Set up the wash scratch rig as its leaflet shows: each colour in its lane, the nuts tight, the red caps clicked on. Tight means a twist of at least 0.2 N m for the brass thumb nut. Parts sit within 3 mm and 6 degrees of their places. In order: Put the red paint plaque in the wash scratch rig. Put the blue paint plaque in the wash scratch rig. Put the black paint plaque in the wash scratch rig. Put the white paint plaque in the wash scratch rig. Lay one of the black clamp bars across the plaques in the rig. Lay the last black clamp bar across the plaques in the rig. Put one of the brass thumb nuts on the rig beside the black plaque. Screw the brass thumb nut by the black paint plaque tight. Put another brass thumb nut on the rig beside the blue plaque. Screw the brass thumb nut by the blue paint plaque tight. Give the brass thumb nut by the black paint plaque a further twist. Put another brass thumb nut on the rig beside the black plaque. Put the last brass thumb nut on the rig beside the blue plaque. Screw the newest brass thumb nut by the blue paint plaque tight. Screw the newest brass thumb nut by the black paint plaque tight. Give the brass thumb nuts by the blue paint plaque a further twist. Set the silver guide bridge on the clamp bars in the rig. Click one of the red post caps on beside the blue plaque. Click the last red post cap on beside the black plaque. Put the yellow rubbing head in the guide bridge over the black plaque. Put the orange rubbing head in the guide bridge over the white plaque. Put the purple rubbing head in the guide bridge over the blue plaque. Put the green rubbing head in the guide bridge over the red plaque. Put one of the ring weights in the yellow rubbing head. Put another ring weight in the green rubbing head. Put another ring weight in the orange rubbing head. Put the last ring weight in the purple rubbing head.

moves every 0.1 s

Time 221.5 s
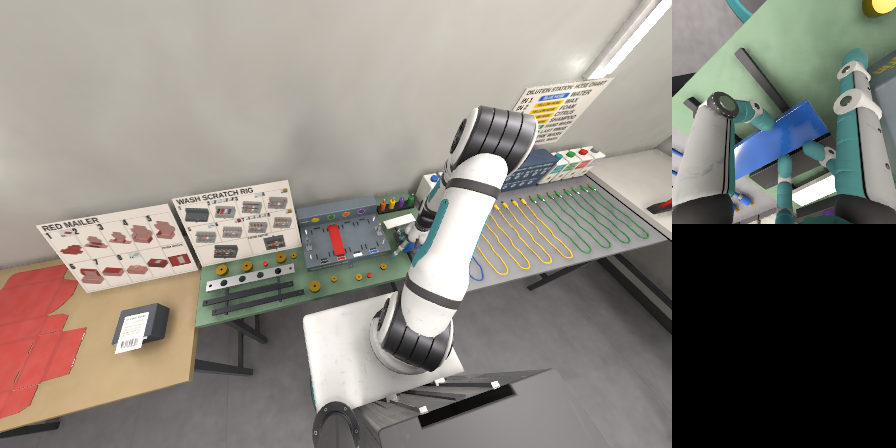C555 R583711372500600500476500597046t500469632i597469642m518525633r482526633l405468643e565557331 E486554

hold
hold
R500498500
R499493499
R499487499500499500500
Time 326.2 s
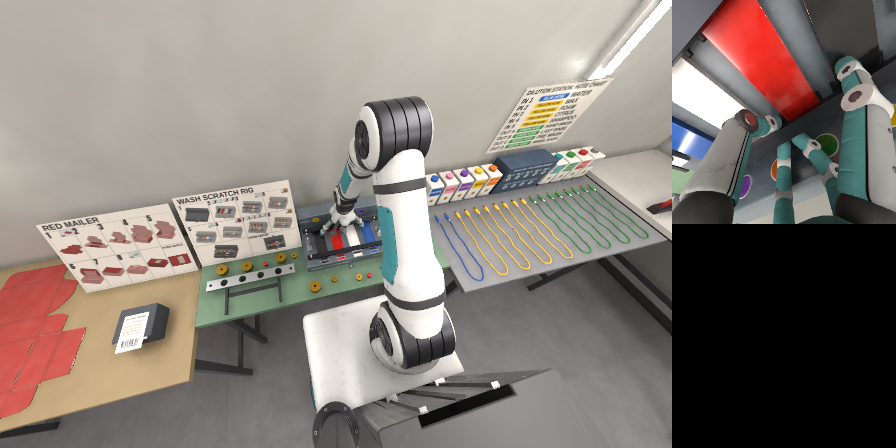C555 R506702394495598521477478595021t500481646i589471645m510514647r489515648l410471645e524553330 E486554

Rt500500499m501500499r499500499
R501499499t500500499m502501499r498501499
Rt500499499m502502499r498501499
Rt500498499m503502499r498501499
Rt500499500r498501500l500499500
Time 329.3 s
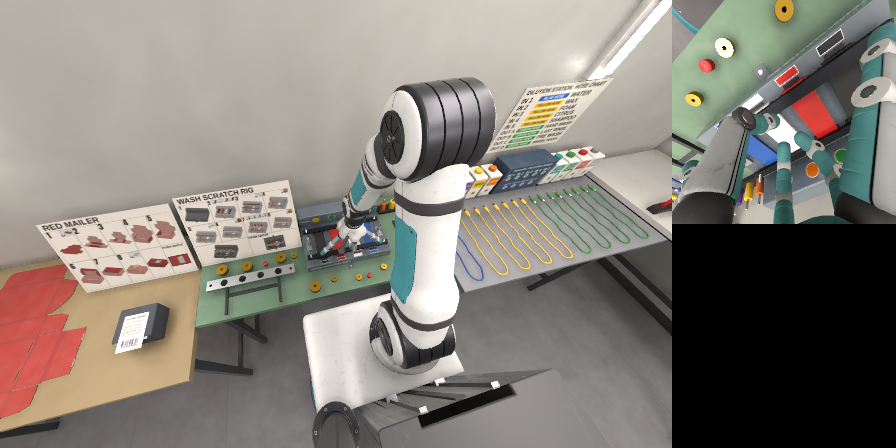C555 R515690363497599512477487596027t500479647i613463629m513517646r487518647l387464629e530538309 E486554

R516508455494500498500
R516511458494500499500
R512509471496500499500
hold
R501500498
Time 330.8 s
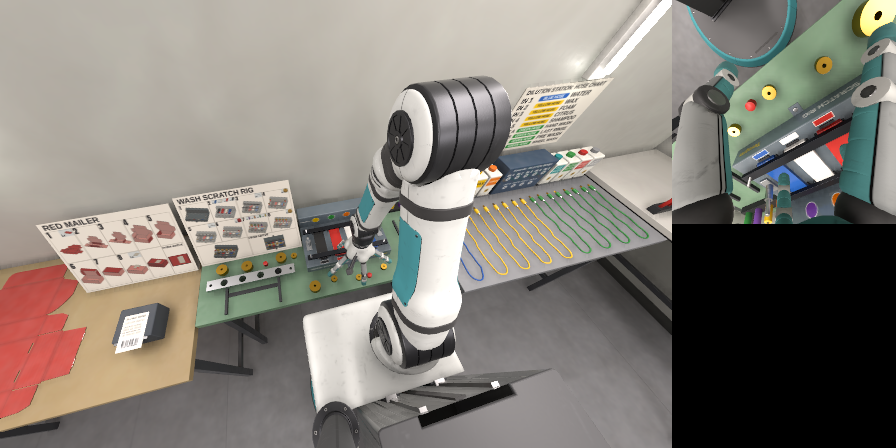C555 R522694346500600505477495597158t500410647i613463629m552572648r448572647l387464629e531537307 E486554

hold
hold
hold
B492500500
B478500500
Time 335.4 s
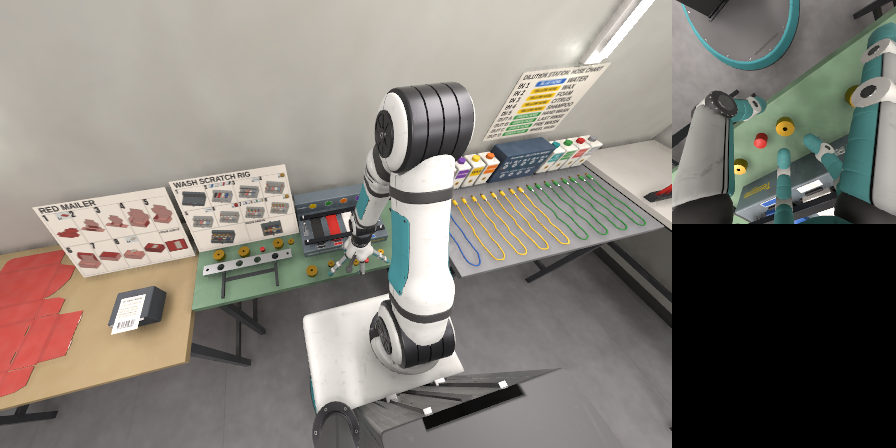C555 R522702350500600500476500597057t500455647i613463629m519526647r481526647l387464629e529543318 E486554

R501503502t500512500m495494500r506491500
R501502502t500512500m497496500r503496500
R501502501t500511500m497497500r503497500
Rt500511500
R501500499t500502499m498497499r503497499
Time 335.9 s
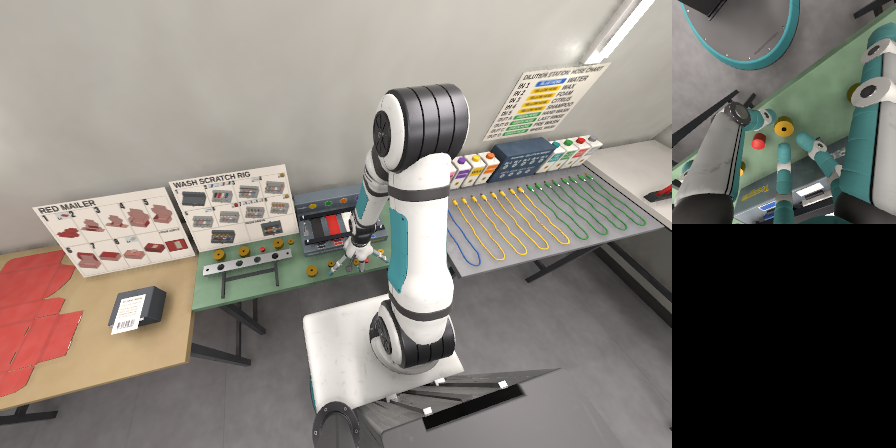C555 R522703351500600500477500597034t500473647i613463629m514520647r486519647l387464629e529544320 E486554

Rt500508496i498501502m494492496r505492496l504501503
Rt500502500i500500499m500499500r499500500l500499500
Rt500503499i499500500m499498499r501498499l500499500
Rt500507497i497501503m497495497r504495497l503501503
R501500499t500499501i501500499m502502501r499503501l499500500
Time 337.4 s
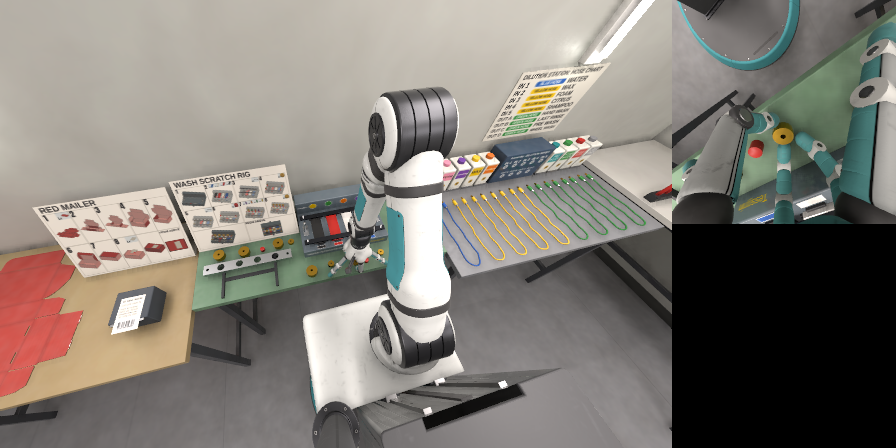C555 R521707351500600500477500597030t500477646i613463629m514519646r486519646l387463629e528546323 E486554

Rl499500499
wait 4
Rt500503500m498498500r502498500
R502499500t500504500m497497500r503496500
Rt500504500
Rt500504500m497496500r503496500
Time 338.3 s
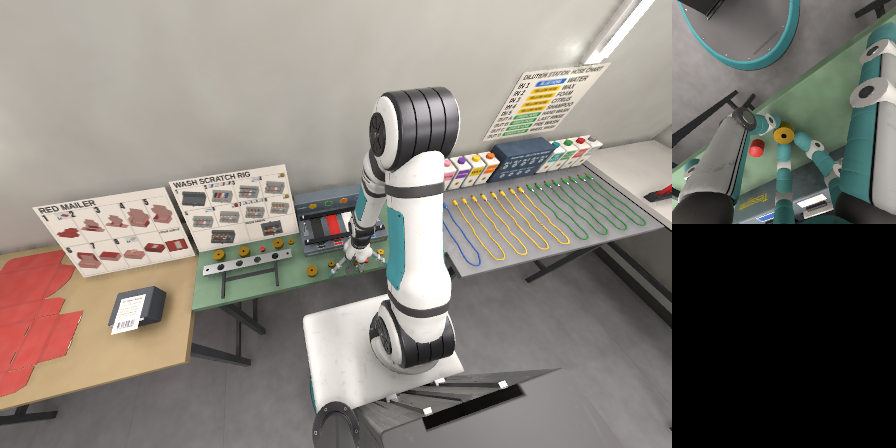C555 R522707351500600500477500597025t500479647i613463629m512517646r488517647l389464631e528546323 E486554

Rt500501500m500499500r500499500
Rt500505498i499501501m498497498r502497498l500500499
Rt500509495i496502503m496494496r504494496l503501502
Rt500511494i493502506m494492495r506492495l506502505
Ri494502505l506502505
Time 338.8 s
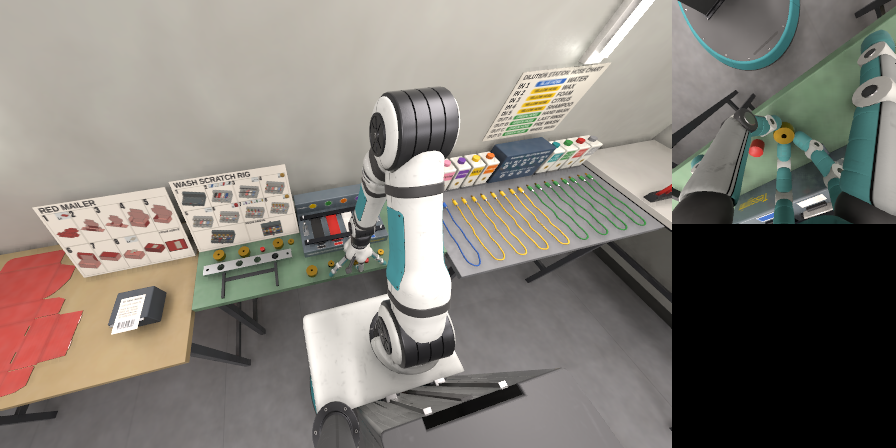C555 R522707351500600500477500597022t500481646i608465633m511516646r489516646l396466637e528546323 E486554

Rt500510495i494502505r506491495l504501503
Ri494502505l502501502
R501496499i494502504l501500501
R501489499i494502504r506492495
R499482500i494502504l501500500
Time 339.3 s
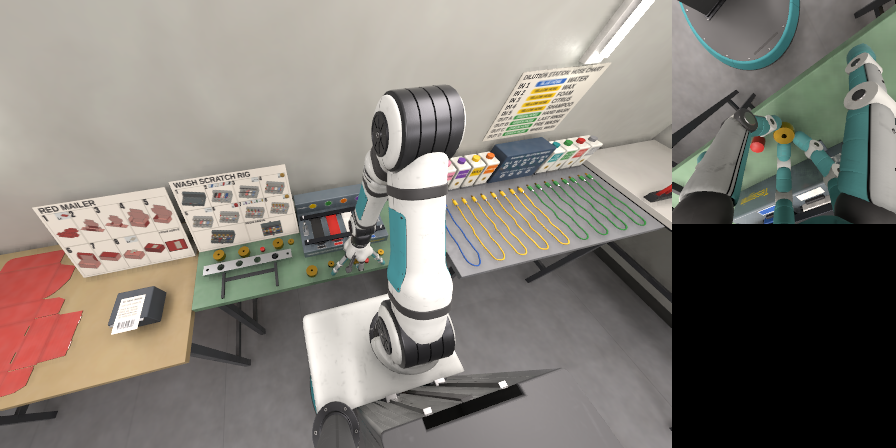C555 R522704351500600500477500597022t500481646i599468640m511516646r489515646l400468640e529545321 E486554

R495476501i493502504
R489473503499500500500
R483473505
R479473507i497501502m494493495
R477474509500500501500
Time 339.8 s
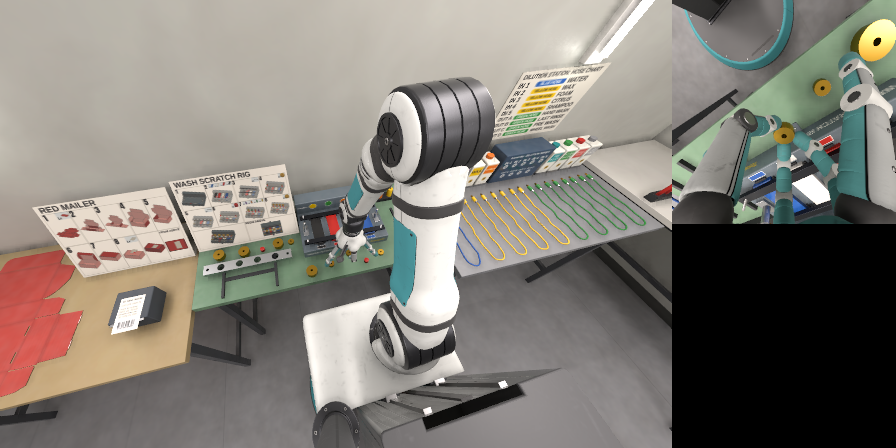C555 R513690354500600500477500597022t500481646i593470644m511515646r489515646l405469643e529538308 E486554

R474478510
R471484510
R468490511
R466495512i501500499m494493496r507493495
R466497511
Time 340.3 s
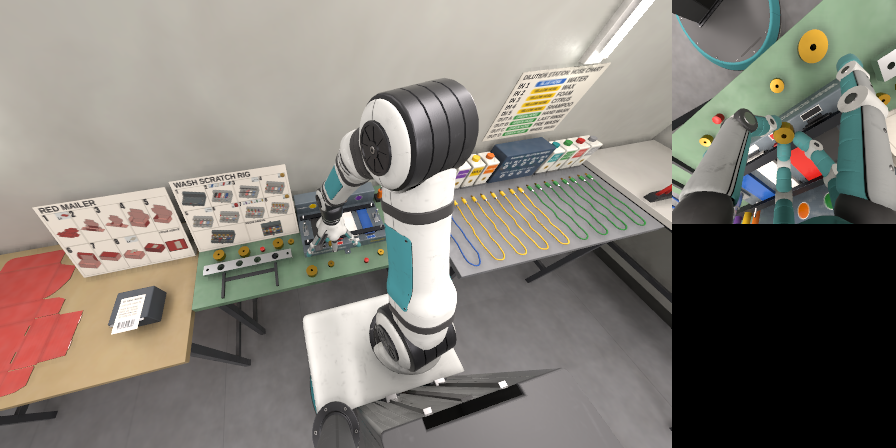C555 R496684360500600500477500597022t500481646i592470644m511516646r489515646l405469643e524538306 E486554

R466497510
R467497510i499500500
R468498510i497501501
R471499509
R476501508
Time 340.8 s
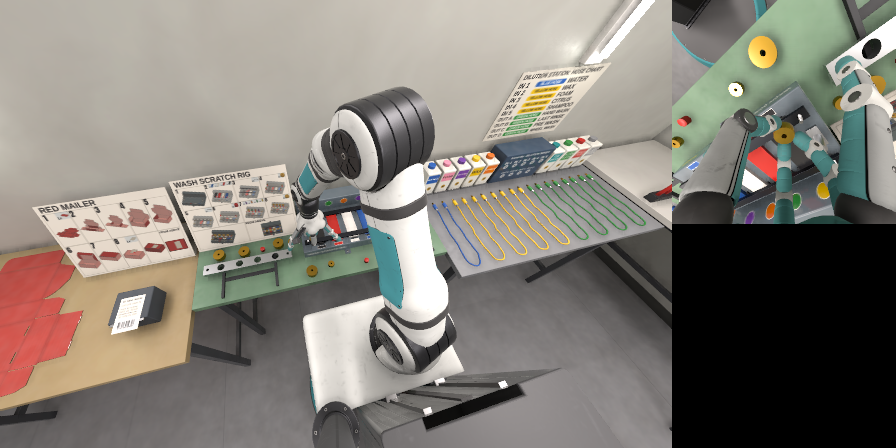C555 R478683365500600500477500597022t500481646i589471645m511516646r489516646l405469643e516542310 E486554

R483502506
R489502504
R494501502
hold
hold
hold
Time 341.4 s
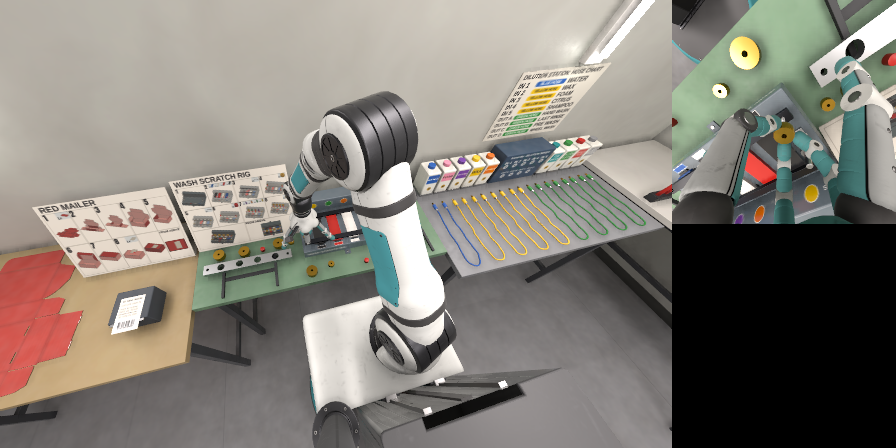C555 R473684367499600500477500597022t500481646i589471645m511516646r489516646l405469643e512544313 E486554

hold
hold
R502502499
R503504499
R503504499
R502503500
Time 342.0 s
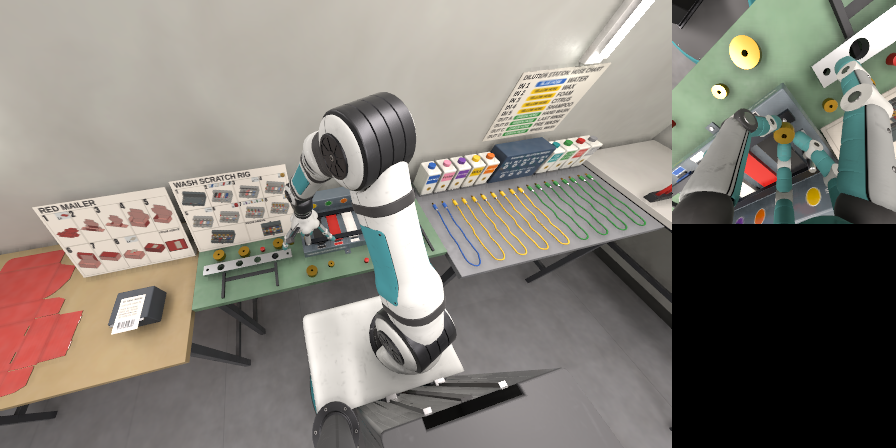C555 R474686367499600500477500597022t500481646i589471645m511516646r489516646l405469643e512545313 E486554

R502503500
R501502500
R501501499
R502501499
hold
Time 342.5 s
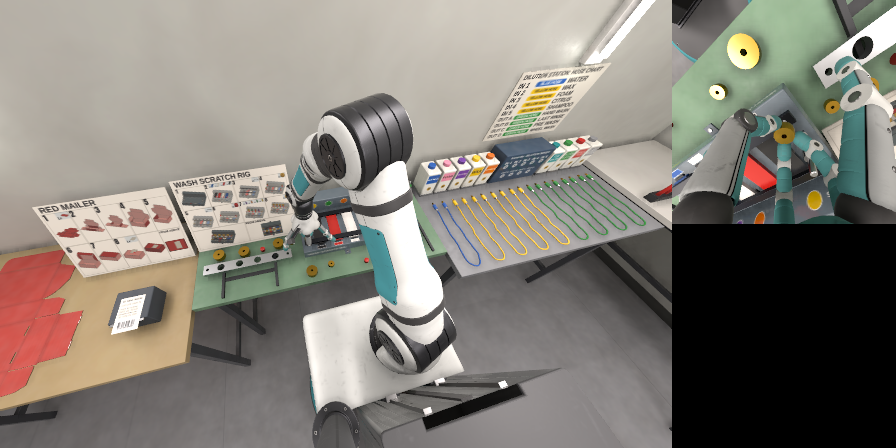C555 R474688367499600500477500597022t500481646i589471645m511516646r489516646l405469643e511546314 E486554

R502501499
hold
R501499499
hold
hold
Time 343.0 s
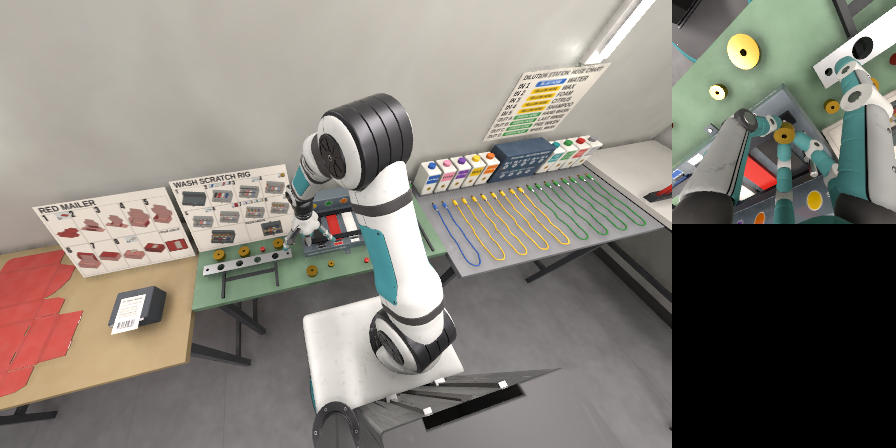C555 R474688367499600500477500597022t500481646i589471645m511516646r489516646l405469643e511546314 E486554

hold
hold
hold
Rm492493495
hold
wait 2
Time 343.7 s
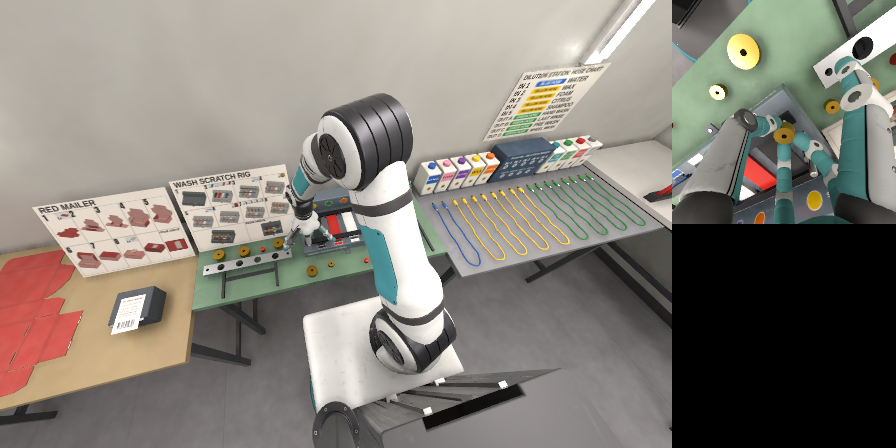C555 R474688367499600500477500597022t500481646i589471645m511516646r489516646l405469643e511546314 E486554

R501499499
hold
hold
R501500499
hold
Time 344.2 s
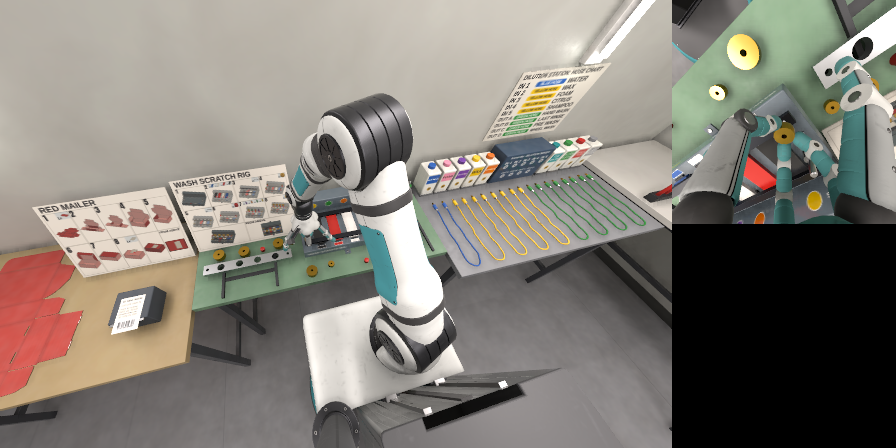C555 R474688367499600500477500597022t500481646i589471645m511516646r489516646l405469643e511546314 E486554

hold
hold
hold
R501500500
hold
R501500499
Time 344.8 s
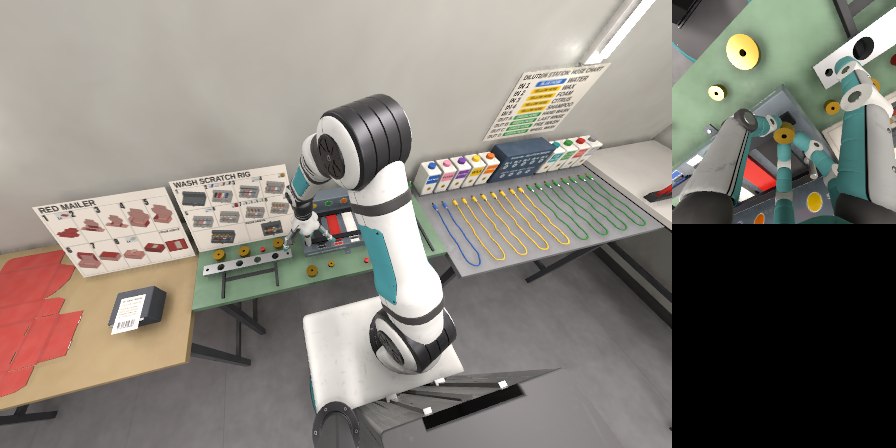C555 R474688367499600500477500597022t500481646i589471645m511516646r489516646l405469643e511546314 E486554

R501500499
hold
R501500500
hold
R501500499
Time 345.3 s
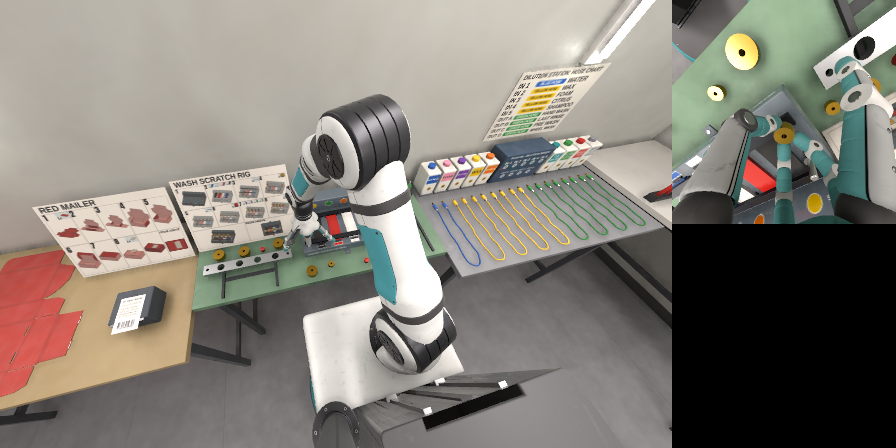C555 R474689367499600500477500597022t500481646i589471645m511516646r489516646l405469643e511546315 E486554

R502500499
R502500499
R501500499
R501501499
hold
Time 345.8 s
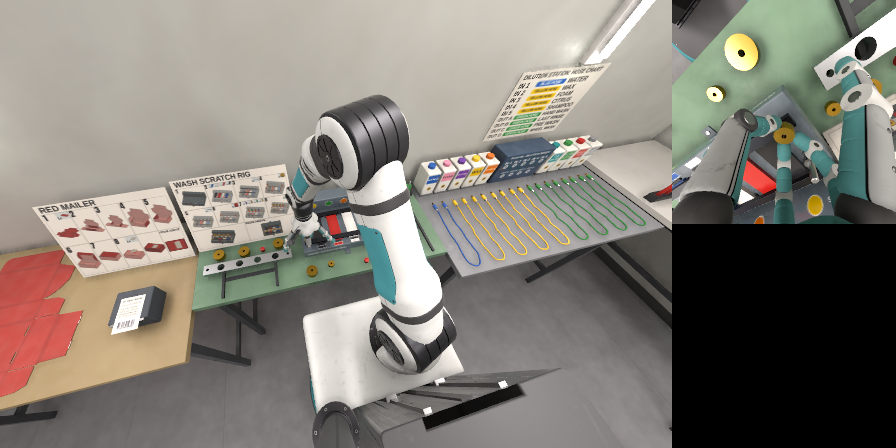C555 R474689367499600500477500597022t500481646i589471645m511516646r489516646l405469643e511546315 E486554

hold
R501500500
hold
R502500499
R502500499
R501500499
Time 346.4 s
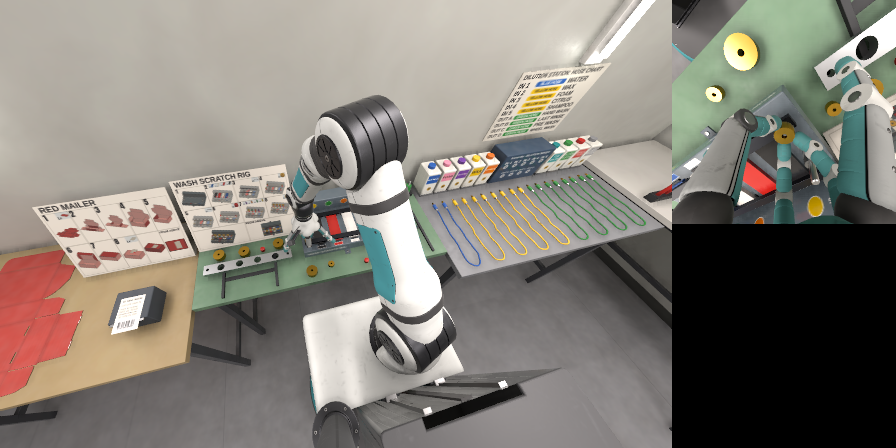C555 R474690367499600500477500597022t500481646i589471645m511516646r489516646l405469643e510547315 E486554

R501500499
R501500499
R502500499
R502500499
R502500499
hold
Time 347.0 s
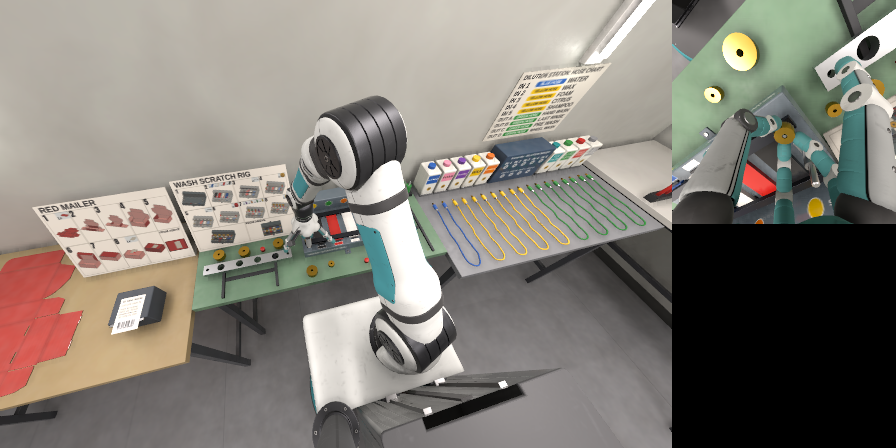C555 R474691367499600500477500597022t500482646i589471645m511516646r489515646l405469643e510547316 E486554

hold
R501501499
R502501499
Rm494492495
hold
R501500499
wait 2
R501499499
R502498500
hold
R501498499t500508496m494494496r506495497
R502497498t500509495m493493495r506494496
R502497499t500510495m493492495r507493496
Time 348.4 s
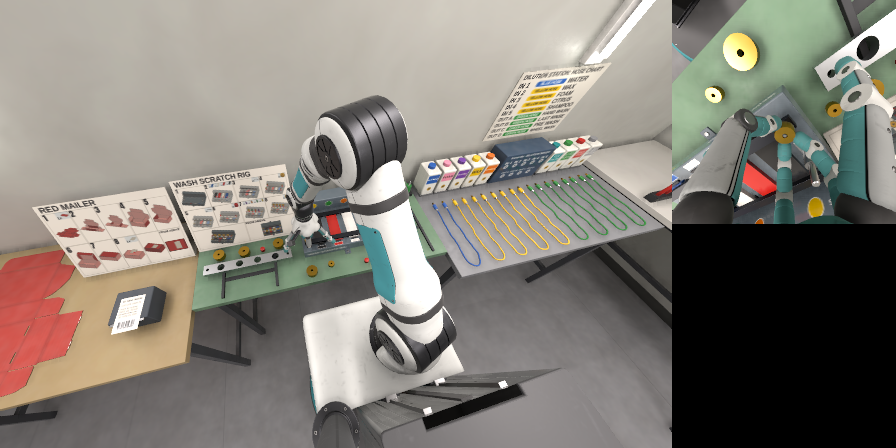C555 R474690366499600500477500597022t500482646i589471645m512516646r490516646l405469643e510547315 E486554

R502498499t500509495
R501499499m492491495
R501500500
R501501500
R501501499
R501501499
R501500498
R500499498
hold
R500498499
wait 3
R501500500500501500500
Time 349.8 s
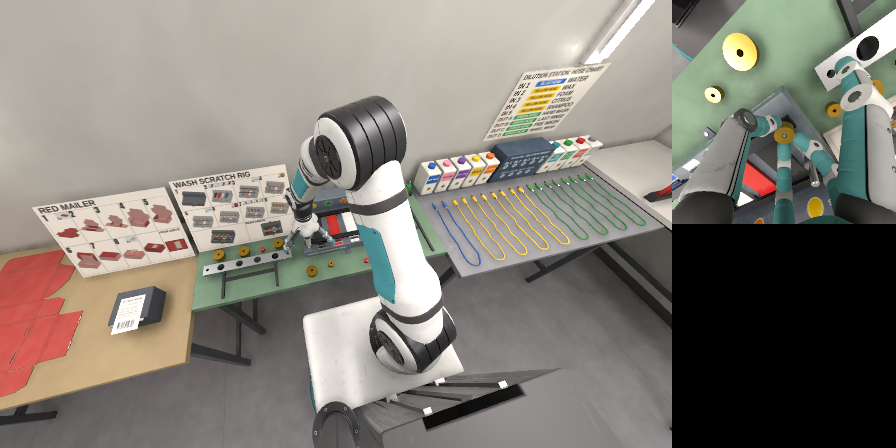C555 R474690366500600500477500597022t500481646i589471645m511516646r489516647l405469643e510547316 E486554

hold
R501500499
R500500500
hold
R501498500
R502499500
hold
R501500499
hold
R501501500
R501500500
R502499500
R502499499
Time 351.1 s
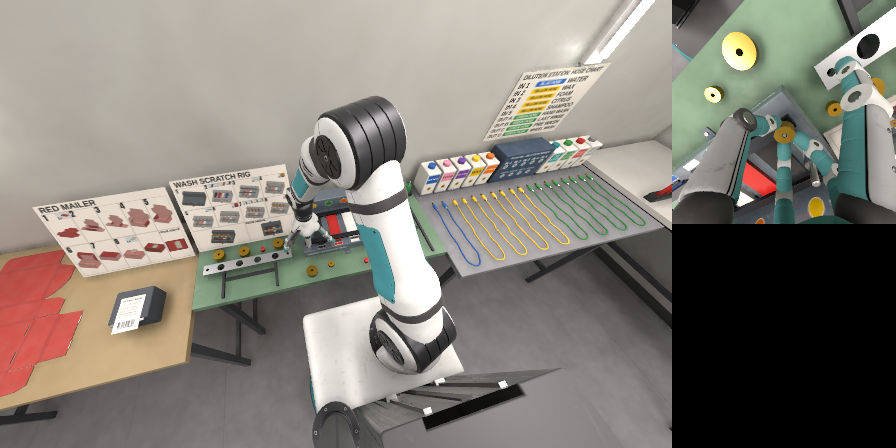C555 R474690367500600500477500597022t500481646i589471645m511515646r490515646l405469643e510547316 E486554

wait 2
R502500499
hold
R502501500
R502500499
R503498498
R502499499
hold
R501500499t501509496m491492493r505493495
hold
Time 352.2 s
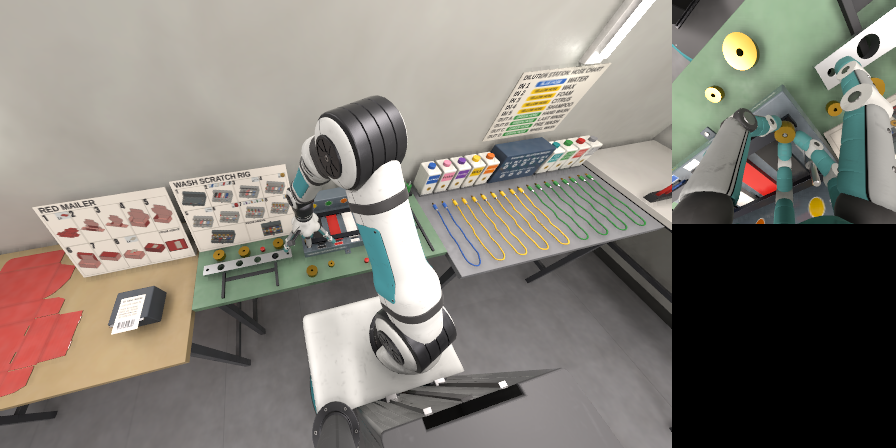C555 R474691367500600500477500597022t500481646i589471645m512516646r490515646l405469643e510547316 E486554

R501501500
R502500499
R503499497
R501499499
hold
hold
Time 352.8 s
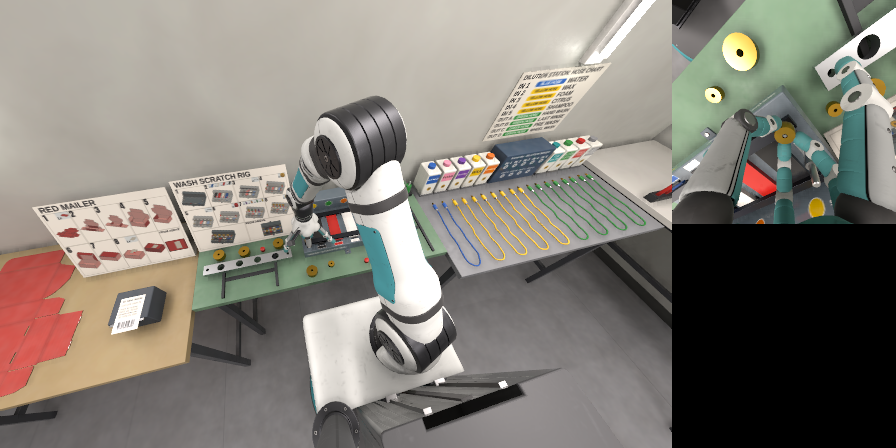C555 R474691367500600500477500597022t500482646i589471645m511516646r490515646l405469643e510547316 E486554

R501500500
R501501500
R501501499
hold
R501500499
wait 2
R502499499
R502498497
R500498498
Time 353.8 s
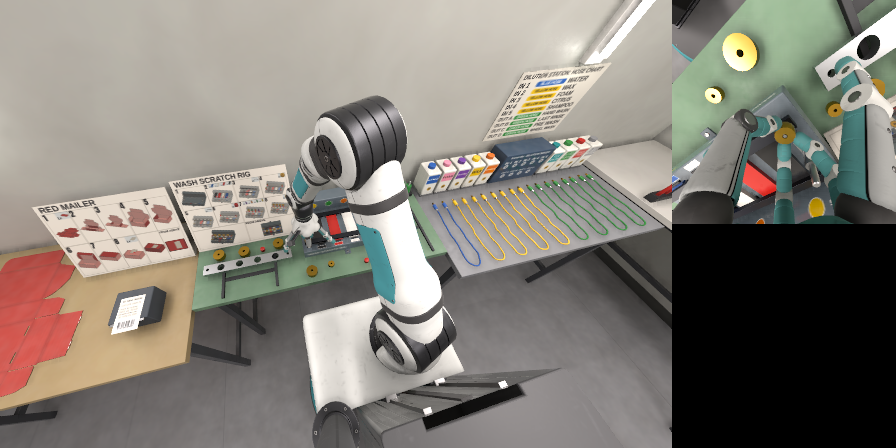C555 R474691366500600500477500597022t500482646i589471645m511516646r489516646l405469643e510547316 E486554

hold
R500499499
R501500499
R501500500
R501501499
Rt501508496m493490495r508493496
R501499497
R500498498
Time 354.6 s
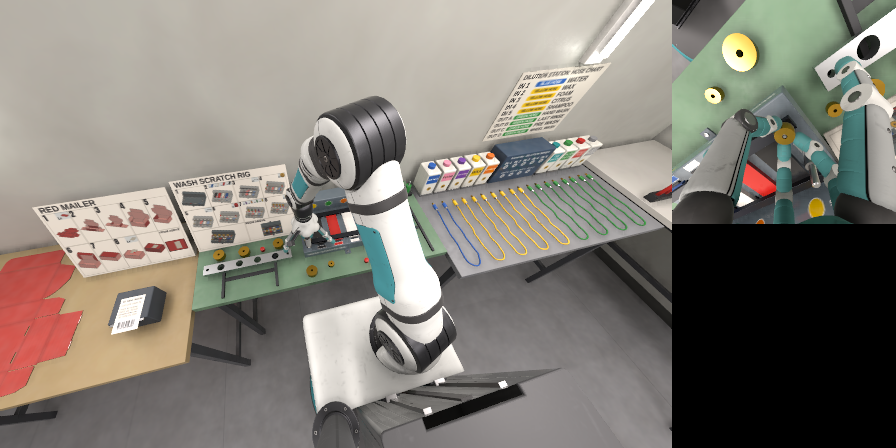C555 R474691366500600500477500597022t500482646i589471645m511517646r489516647l405469643e510547316 E486554

R500499500
R500500500
hold
R501501499
hold
R499499499
R500499499
R501499499
hold
R501500499
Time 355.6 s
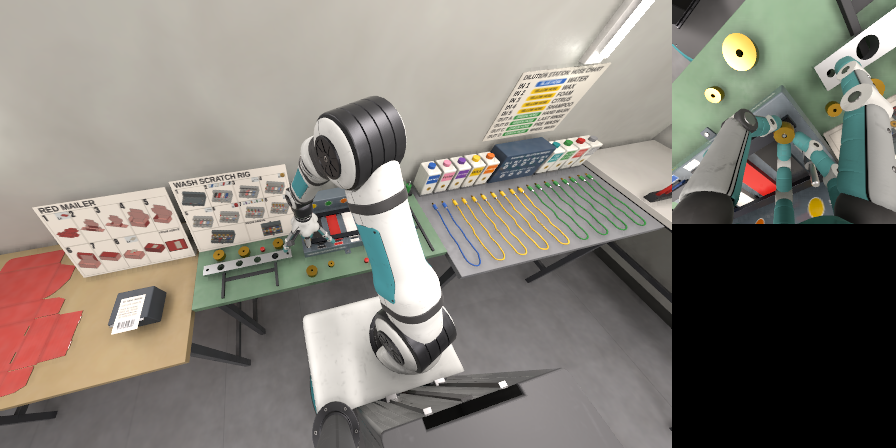C555 R474691367500600500477500597022t500481646i589471645m511516646r489515647l405469643e510547316 E486554

hold
R501501499
R500500498
R499498499
R500499500
hold
R501500500
hold
R501501500
R500500500
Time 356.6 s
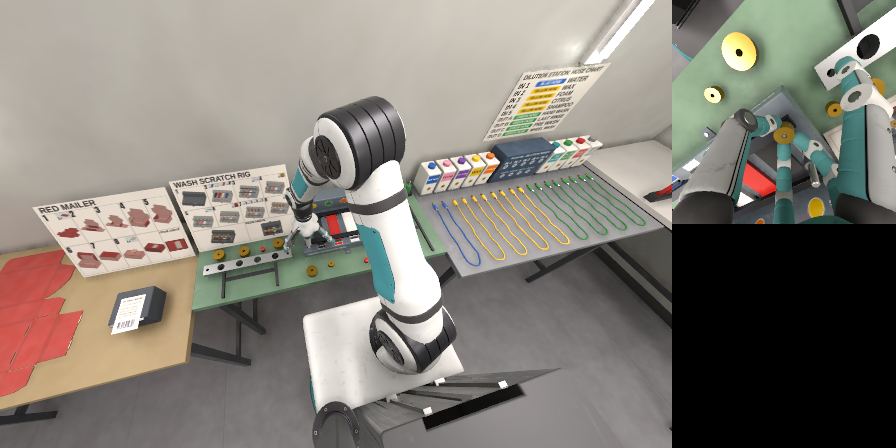C555 R473691367500600500477500597022t500481646i589471645m511515646r489515647l405469643e510547316 E486554

R500499500
hold
R501499500
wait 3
R500499501
R501498501
R502499500
hold
R501500499
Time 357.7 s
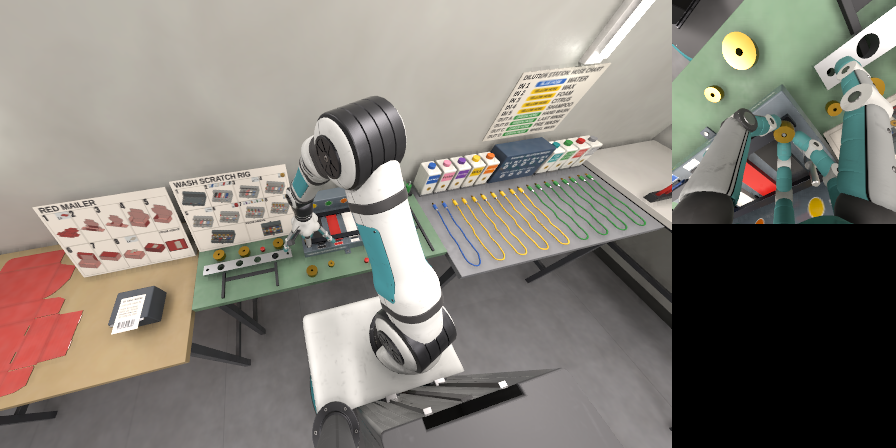C555 R474691367500600500477500597021t500480647i589471645m511515646r490515646l405469643e510547316 E486554

hold
R501501500t501510495m494492495
R500500500
R501499501
R502498500
R502499499
hold
R502500499
R501501499
R501501500t501510495r505494496
R502500500
R502499500
R502498500
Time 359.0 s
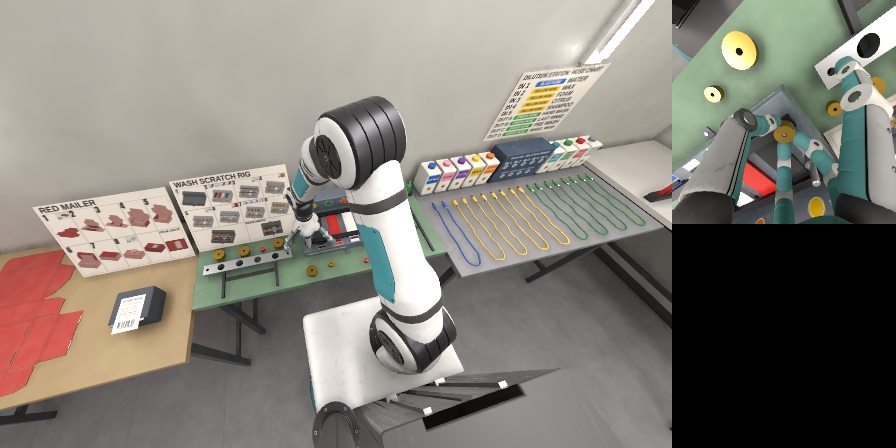C555 R474691367500600500477500597021t500480647i589471645m512515646r490514646l405469643e510547316 E486554

R501499499
R501500499
hold
R501501499
R502501500
R503499500
R502498498
R502499498
R502500498
R501501499
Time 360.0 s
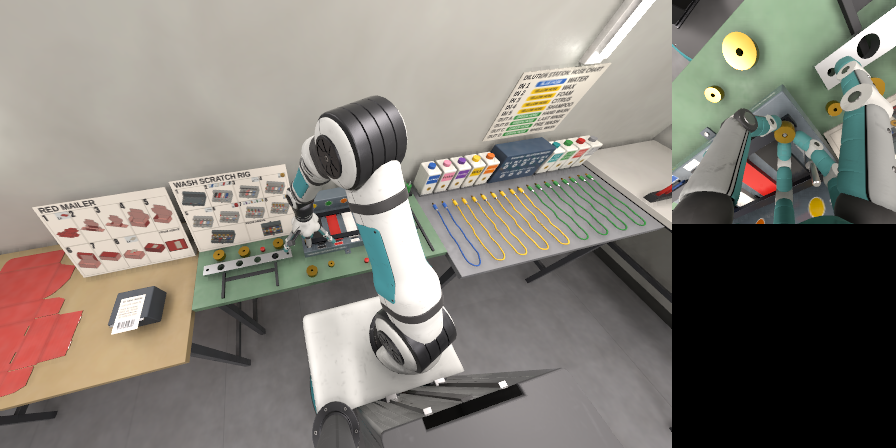C555 R474691367500600500477500597021t500481646i589471645m512515646r490515646l405469643e510547316 E486554

hold
R502501499
R503500498
R504499498
R502499499t501509495m492491494r504494496
R501500499t501509495
Rt501509495
R501501499t501509496
Rt501509496
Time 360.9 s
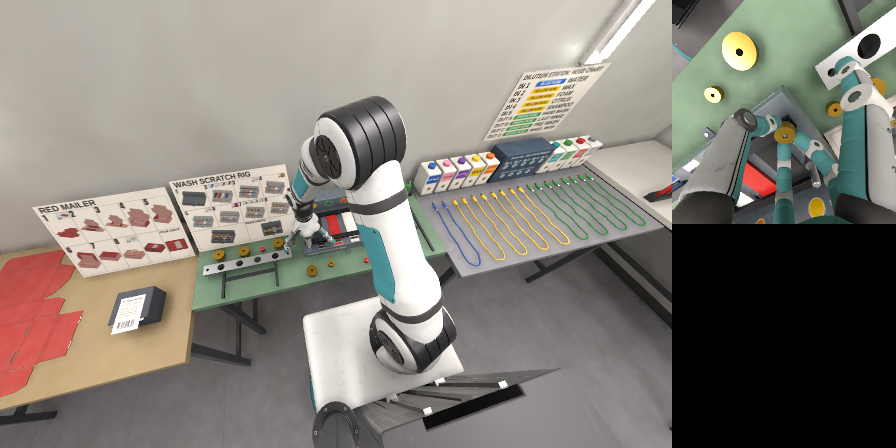C555 R474691367500600500477500597022t500481646i589471645m512516646r490515646l405469643e510547316 E486554

R502500499t501509496
R503499498t501509495
R502499498t501509495
R501500498t501509496
Rt501509496
R501501499t501509496m492490494
Rt501509496
R502499497t501509496
R501499498t501509496
Rt501508495
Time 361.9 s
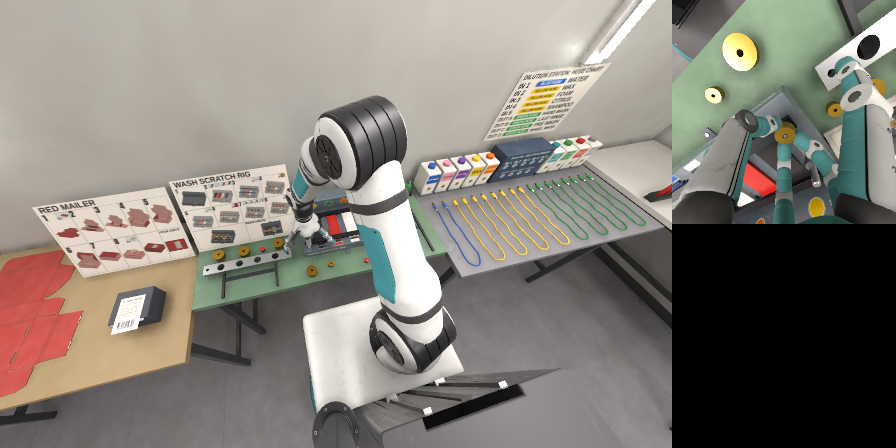C555 R474691366500600500477500597022t500482646i589471645m511516646r489516646l405469643e510547316 E486554

R501500499t501508495
Rt501508495
R501501499t501508496m492490493
R501500499t501508496
R501499498t501508496
Rt501509496
Rt501508496
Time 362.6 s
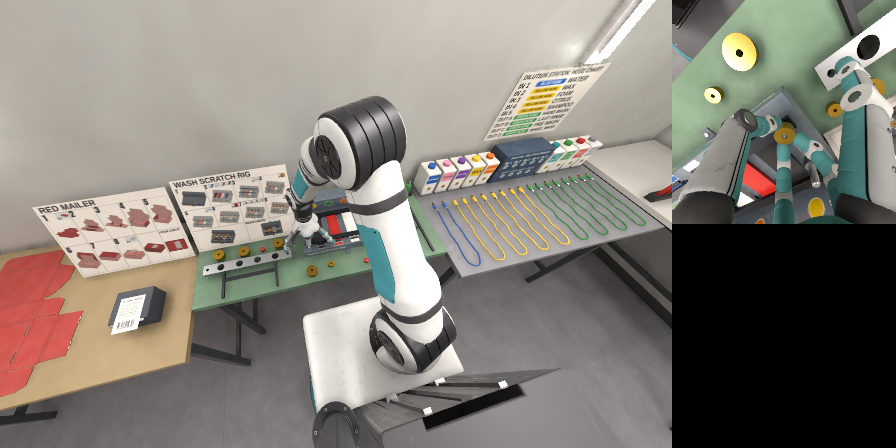C555 R474691366500600500477500597022t500482646i589471645m510516646r489515646l405469643e510547316 E486554

R501499499t501508496
R501500500t501508496r506494497
R501501499t501508496m493489494
Rt501509496
R502500497t501509496r506494496
R501498496t501509496
R500498498t501508496
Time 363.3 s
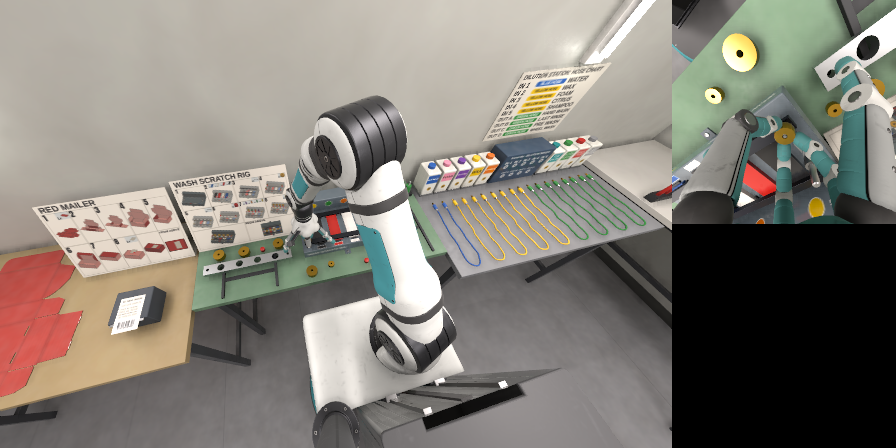C555 R474690366500600500477500597022t500482646i589471645m510517646r488516647l405469643e510547315 E486554

R500499499
hold
hold
Rt500509495m495491496r506491495
hold
hold
hold
hold
hold
hold
hold
Rm496492495r506493495
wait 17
R500499499500501500500
R500499499500507500500
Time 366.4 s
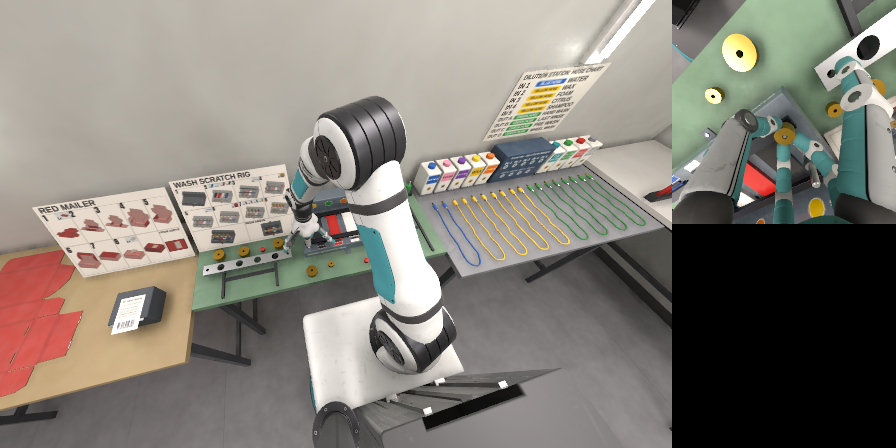C555 R474691366500600500478500598022t500482646i589471645m511517646r488516646l405469643e510547316 E486554

R500499499500513500500
R500499499500515500500
R500499499500515500500
R500499499500516501500
R500499499500516501500
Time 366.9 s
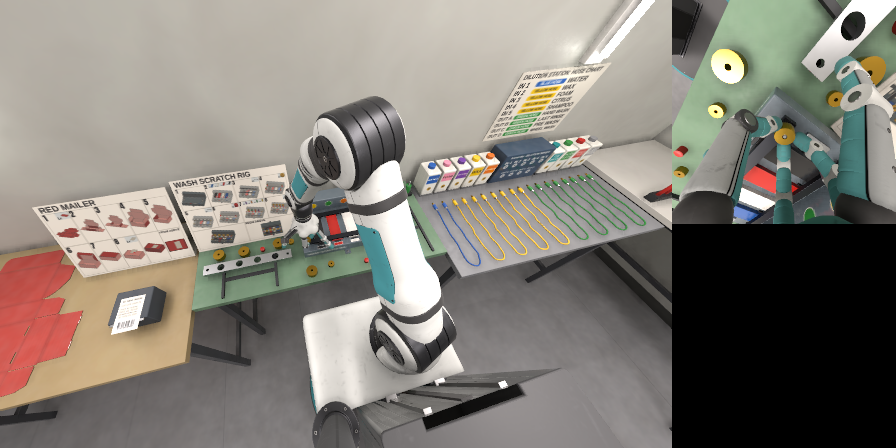C555 R473691366500600500504500600022t500482646i589471645m511517646r488516646l405469643e510547316 E486554

R500499499500516500500
R500499500500516500500
R500498500500515500500
R501498499500515500500
R500499499500516500500
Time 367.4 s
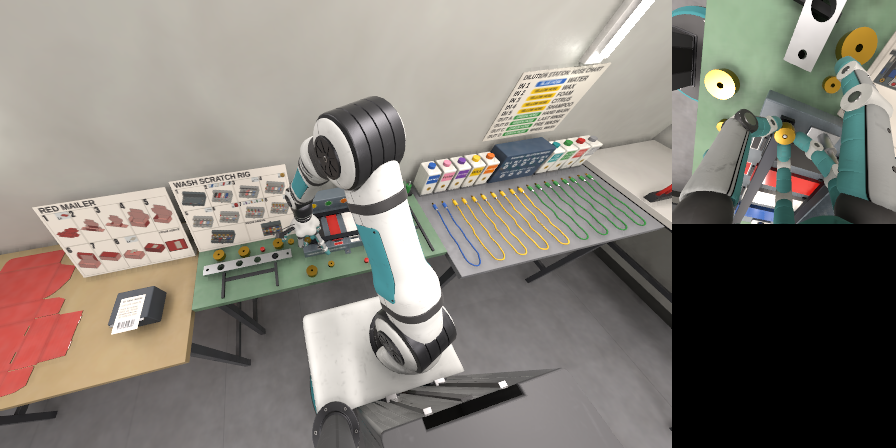C555 R474691366500600499532500595022t500482646i589471645m511517646r489516646l405469643e510547316 E486554

R500499499500516501500
R500498500500516501500
R501498499500516500500
R501499499500515500500
R500498499500515500500
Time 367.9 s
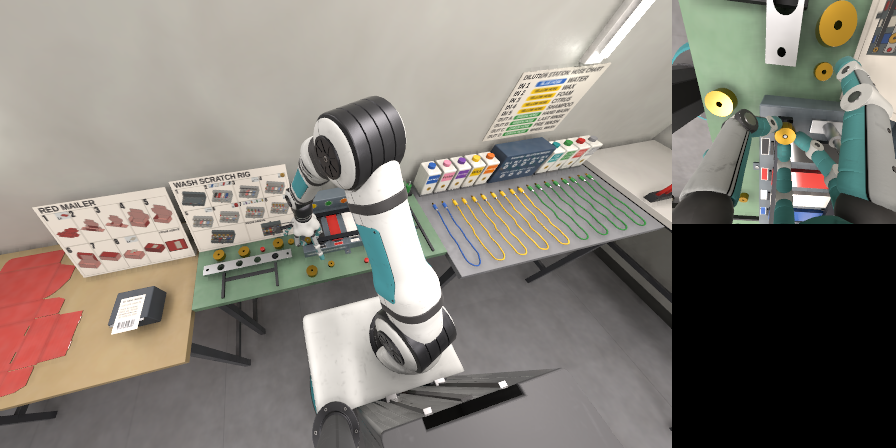C555 R474691366500600499558501581022t500482646i589471645m512517646r489516646l405469643e510547316 E486554

R500498499500516500500
R501499499500514500500t500508496m493492496
R501499499500508500500
Rr504492497
hold
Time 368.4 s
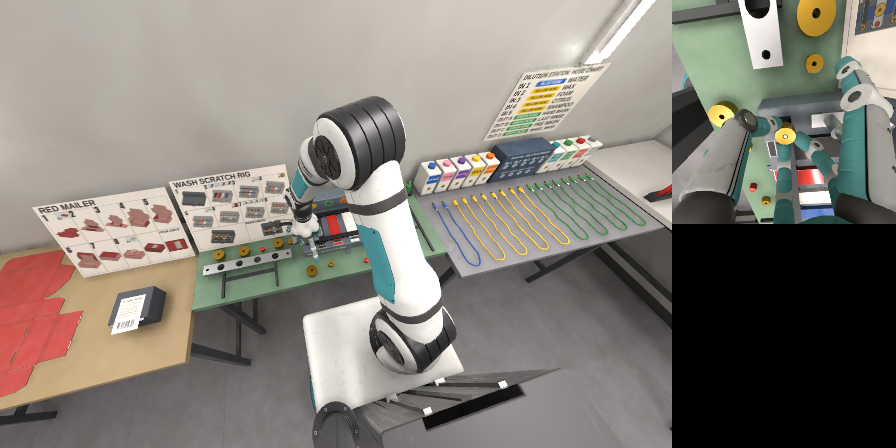C555 R473691366500600499573500569022t500482646i589471645m511517647r489516646l405469643e510547316 E486554

hold
R501499499500504501500
R501499499500517500500
R501499499500529500500
R500499499500535500500
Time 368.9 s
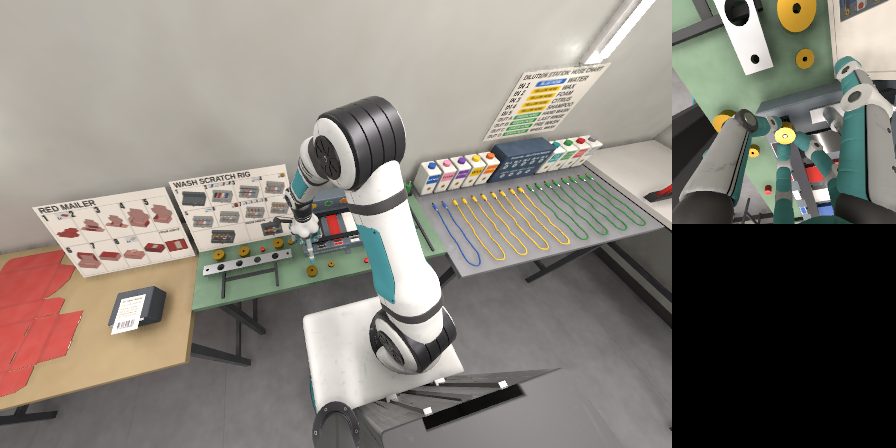C555 R473691366500600499587500550022t500482646i589471645m511517647r488515647l405469643e510547316 E486554

R500499499500536500500
R500499499500536500500
R501499499500536500500
R501499499500536500500
R501499499500536500500
